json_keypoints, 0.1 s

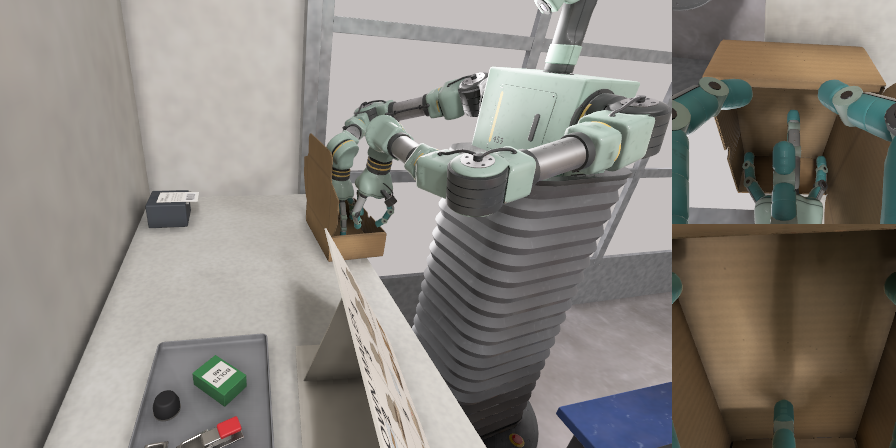R 425 -301 30, 0 0 -100, -81 59 0, 140, tips 0 -79 147, 67 39 147, -67 39 147. L 422 -115 130, -1 -19 -98, 87 48 -10, 52, tips 0 35 147, 29 -16 147, -29 -17 147. Base. Camera 861 666 549, -37 -82 -44, -92 37 8
{"right": {"points": [425.1, -300.4, 149.6, 489.2, -348.0, 29.6, 360.3, -253.7, 29.7], "thumb": [0.0, -78.6, 146.8], "index": [67.3, 38.7, 146.8], "middle": [-67.1, 38.5, 146.9]}, "left": {"points": [423.1, -91.9, 248.1, 453.4, -98.2, 126.8, 390.6, -132.4, 134.1], "thumb": [0.0, 34.6, 147.1], "index": [29.4, -15.8, 147.4], "middle": [-29.3, -16.8, 147.0]}, "base": [0.0, 0.0, 0.000]}

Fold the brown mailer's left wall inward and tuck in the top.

{"right": {"points": [423.9, -299.4, 150.3, 488.4, -347.2, 30.4, 358.7, -252.6, 30.3], "thumb": [0.0, -78.6, 146.0], "index": [67.5, 38.7, 146.7], "middle": [-67.5, 38.8, 146.8]}, "left": {"points": [405.0, -38.0, 280.4, 434.3, -35.8, 158.5, 375.8, -78.8, 165.5], "thumb": [0.0, 34.1, 146.8], "index": [29.8, -17.0, 146.9], "middle": [-29.6, -17.1, 146.9]}, "base": [-0.1, 0.0, 0.000]}
